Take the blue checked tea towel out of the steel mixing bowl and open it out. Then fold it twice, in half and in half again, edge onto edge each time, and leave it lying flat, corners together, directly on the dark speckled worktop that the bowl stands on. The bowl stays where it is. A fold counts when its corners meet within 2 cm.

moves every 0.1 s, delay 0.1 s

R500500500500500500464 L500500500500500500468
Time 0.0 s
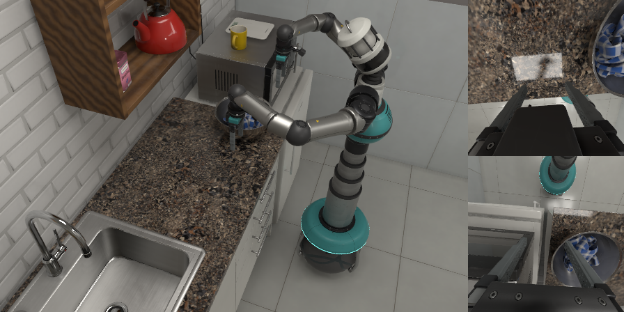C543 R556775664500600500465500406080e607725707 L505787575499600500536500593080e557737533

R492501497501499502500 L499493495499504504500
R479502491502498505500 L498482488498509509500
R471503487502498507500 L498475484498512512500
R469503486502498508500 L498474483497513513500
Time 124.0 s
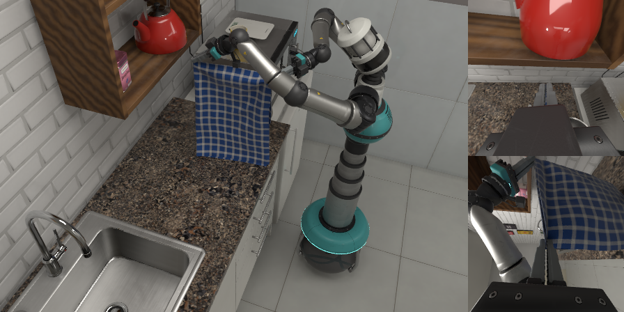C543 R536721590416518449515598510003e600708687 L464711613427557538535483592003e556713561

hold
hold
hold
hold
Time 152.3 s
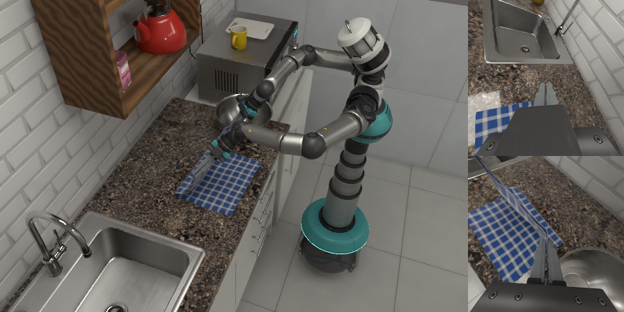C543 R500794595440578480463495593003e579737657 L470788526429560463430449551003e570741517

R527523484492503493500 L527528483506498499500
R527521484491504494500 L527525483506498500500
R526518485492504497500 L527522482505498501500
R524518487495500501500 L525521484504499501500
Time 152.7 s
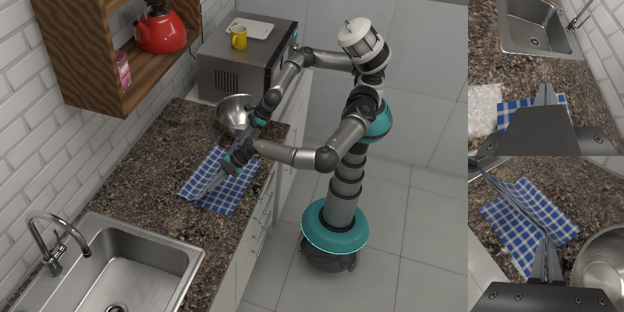C543 R511804588445579473467509594003e579740660 L481799519430563466429445544003e581748508

R521518490498494507500 L522521487503499501500
R517517494501491510500 L518520490502499500500
R513515497503489512500 L515518493502499500500
R510513498505489513500 L511515496
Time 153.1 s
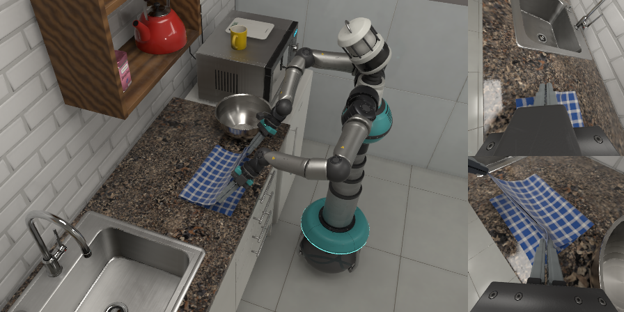C543 R519811584439572466455504589003e579744663 L490807515430564468429443541003e589752504

R506512500507489513500 L507512498501499500500
R504511502509490513500 L505510499
R503510502509490513500 L505510500
R504510501509490513500 L505510500501500501500
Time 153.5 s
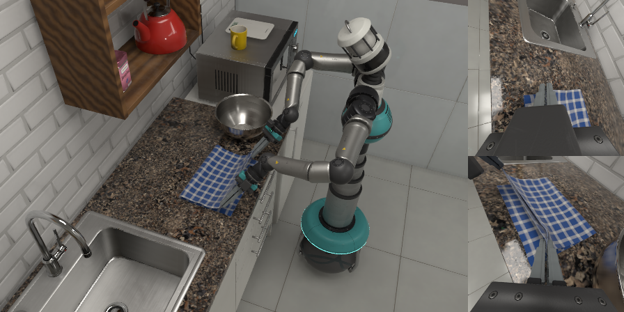C543 R522816584431563464443484581003e579748665 L493812514430564468429442540003e591753503

R504509501509490512500 L505510500
R504507500507492509500 L504508500
hold
hold
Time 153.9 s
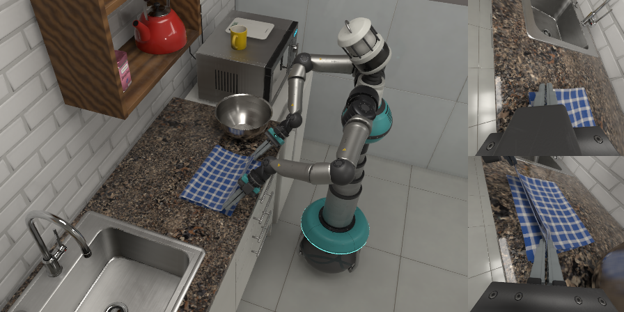C543 R523819585428557462438469572003e579751665 L495815515430564469429441540003e592753503

hold
hold
R500500502504497504500 L502501500501500501500
R501501502508494507500 L504503500502500502500
R502502502510493509500 L505505499502500503500
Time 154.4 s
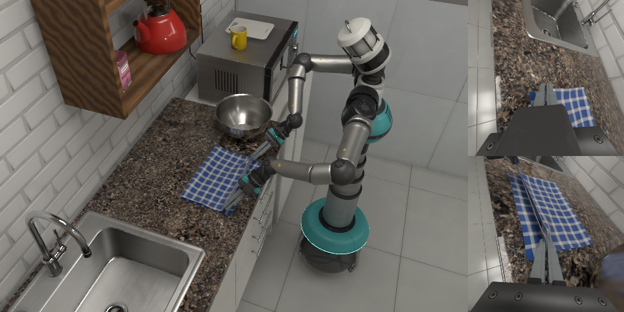C543 R523819585426556462436462567003e579750664 L495815515429563470430440539003e593753502

R502502502510493509500 L504505499502500503500
R502502502510493508500e499499497 L504505500502500503500
R502502502511493508500e500504501 L505505501502500503500e504499498
R503502501511493508500 L505504500502500503500
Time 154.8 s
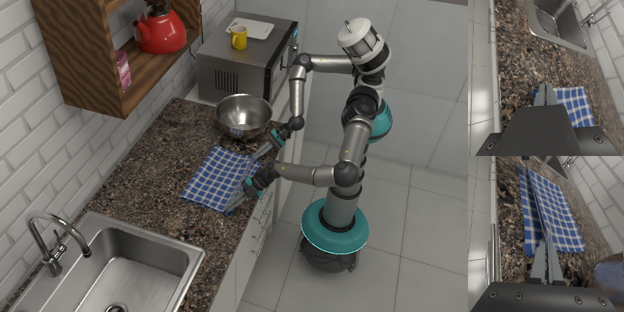C543 R524820586423552462436442551003e579750663 L498818515426561472433435537003e595754501

R502501502509494508500e500504500 L504504500502501503500
R502501501505496505500 Le503501499
hold
hold
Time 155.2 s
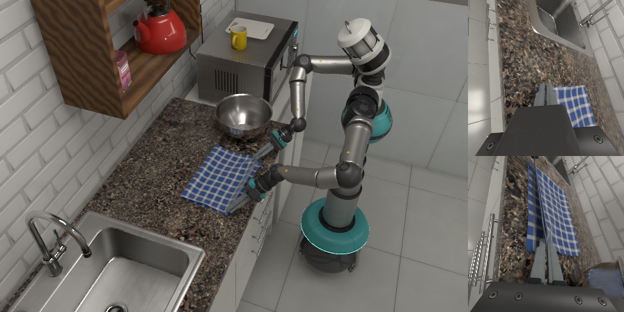C543 R525820586422549462438435544003e579751663 L498818515424559474435433537003e597754501

R500501500
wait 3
L499500499
hold
hold
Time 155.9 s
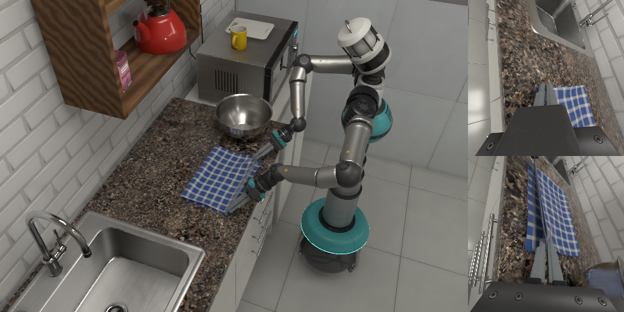C543 R524820586422550462438436544003e579751663 L498819515424560474435433537003e596754501

hold
R500499500501500500517 L500499499500499500514
R500498500 L500498499
R501497500 L500497501
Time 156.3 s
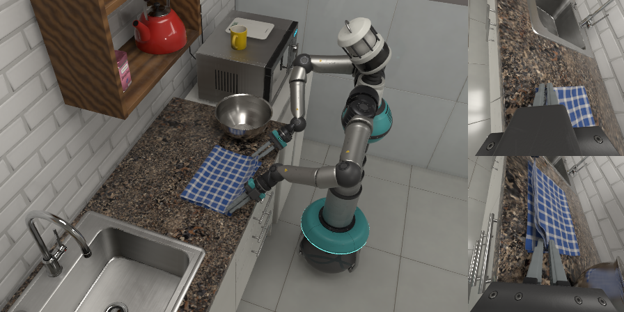C543 R524820586422550462438435544018e579750663 L498818514424560473435433536013e596754501

R502497501 L501497501
R508497504 L506494502
R515497507e501499512 L512491504
R518496509 L515489505
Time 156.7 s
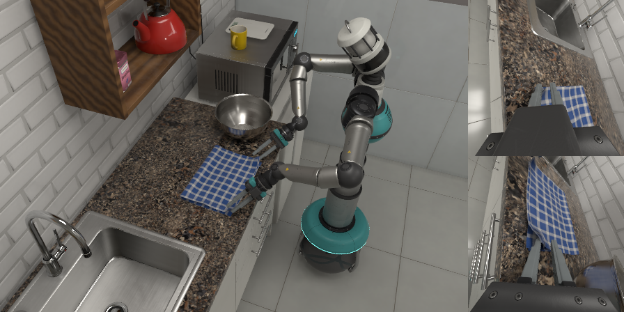C543 R528819588422550462437435544020e579750665 L501816515424560473435433536017e600755500

R518495509499500500520 L514487505500500500524
R517485509 L512480502
R516475510500500500500 L511473499
R514465510 L510467497
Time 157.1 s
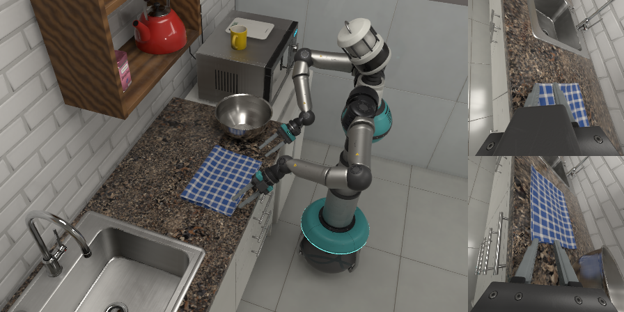C543 R536812592422550462438435544039e580745671 L506807516424559473435433536036e607755498

R513459510 L508464496
R513457510 L508463496
R514457510 L508462496
R514457510 L508462495
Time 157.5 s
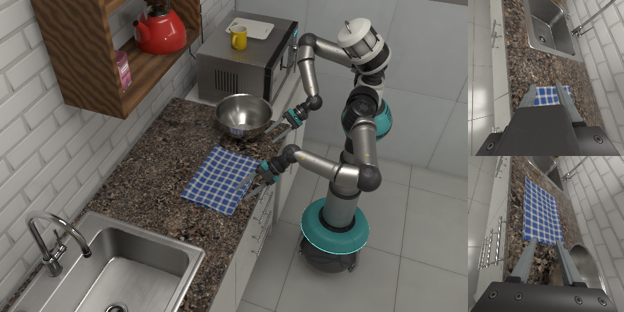C543 R542794597422550462438435544040e585729677 L510791515424559473435433536041e614755498

R512461509 L508464495
R507476505 L505478497
R502492502 L501493499
hold
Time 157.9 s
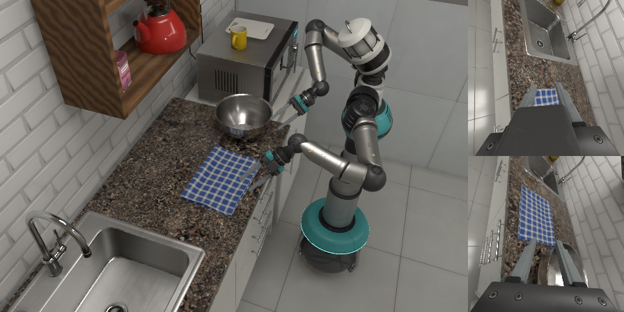C543 R545783599422550462438435544040e590719681 L513781513424559473435433536041e616755497

R500500500
hold
hold
hold
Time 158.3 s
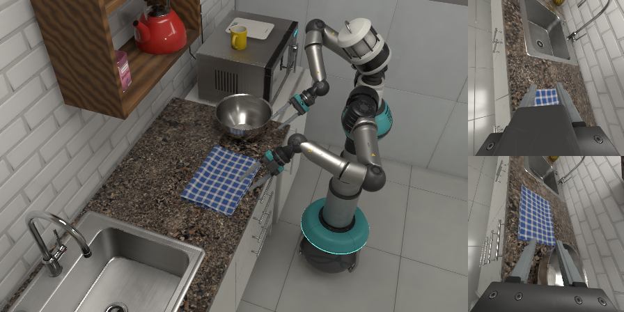C543 R545783599422550462438435544040e590719681 L512781513424559473435433536041e616755497

hold
hold
hold
hold
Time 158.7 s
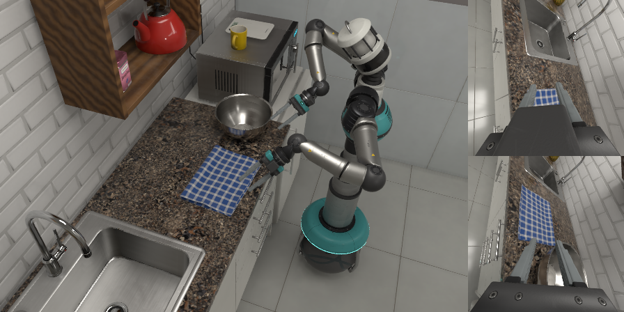C543 R545783599422550462438435544040e590719681 L512781513424559473435433536041e616755497

hold
hold
hold
hold
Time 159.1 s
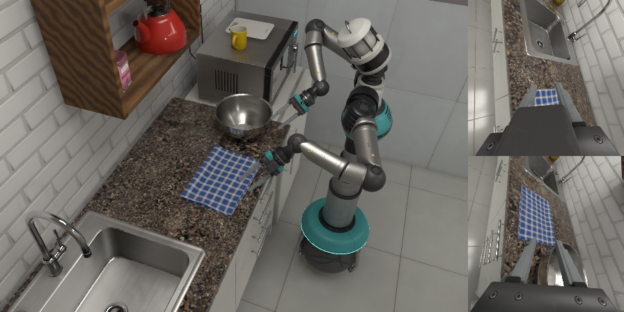C543 R545783599422550462438435544040e590719681 L512781513424559473435433536041e616755497

done
